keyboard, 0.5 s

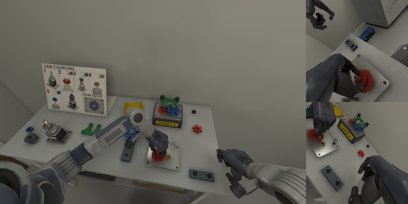R 270 542 169, 0 100 0, -18 0 98, 21, tips 16 21 107, 17 72 108, 6 44 74, -10 40 66, -21 39 60. L 24 628 270, 0 100 0, -91 0 41, 12, tips 15 -28 125, 15 -65 125, 7 -45 66, -10 -41 58, -22 -40 52. Base. Camera 685, 0 72 70, 100 0 0

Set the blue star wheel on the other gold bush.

L> r11 x1 middle -1 1 4 ring 0 2 2 little 0 0 4
